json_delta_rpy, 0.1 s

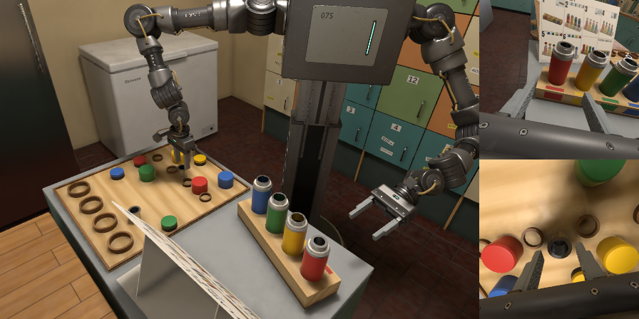R 211 -514 832, 0 0 -100, -65 -76 0, 51. L 544 71 931, 52 -77 -37, -83 -56 0, 74. Base. Camera 1185 -211 1550, -82 -7 -57, -11 99 3

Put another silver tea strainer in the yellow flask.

{"right": {"position": {"x": -0.1, "y": 0.2, "z": -4.8}}}
